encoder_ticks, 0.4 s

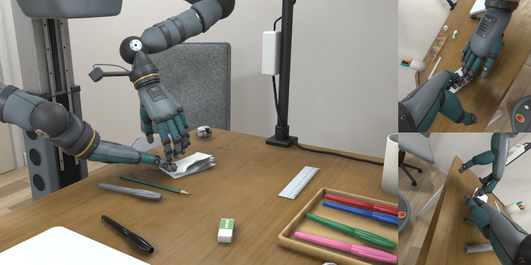R joints -7 45 -30 97 -101 37 105, 315 -147 712, 18 9 -98, 29 95 14, 31, tips 55 104 74, 26 145 95, 4 155 100, -18 145 98, -40 123 85. L joints 65 12 -121 114 20 -81 98, 293 -13 770, -6 17 -98, -92 37 12, 81, tips 15 1 124, 21 -94 125, 4 -95 125, -12 -95 121, -28 -96 107. Torso joints 757. Camera 869 -703 1085, -54 79 -30, 83 56 -2
1970,2557,1705,3157,900,2471,3245,31,55,104,74,26,145,95,4,155,100,-18,145,98,-40,123,85,2788,2190,669,3341,2280,1126,3163,81,15,1,124,21,-94,125,4,-95,125,-12,-95,121,-28,-96,107,757

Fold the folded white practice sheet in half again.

1973,2550,1700,3142,897,2468,3236,29,56,104,74,27,143,97,4,153,102,-18,145,97,-40,123,85,2789,2190,669,3341,2280,1127,3163,81,15,1,124,21,-94,125,4,-95,125,-12,-95,121,-28,-96,107,756
